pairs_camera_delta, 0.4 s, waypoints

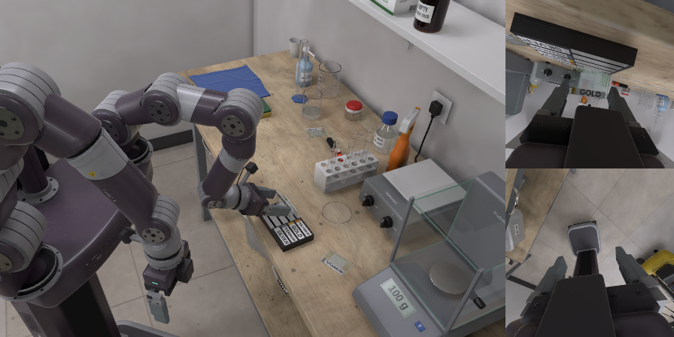R -158 250 900, 0 74 67, -31 63 -71, 94. L 72 97 1285, 79 15 59, -44 -53 72, 74. Base. Camera 1004, 0 -74 -67

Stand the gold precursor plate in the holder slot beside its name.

R: position x=+0 y=+0 z=+0 | L: position x=+1 y=+1 z=+2 rotation rx=-0.1 ry=+0.0 rz=-0.1 grip=-10 | base forward=+0 left=+0 turn_left=+0.0
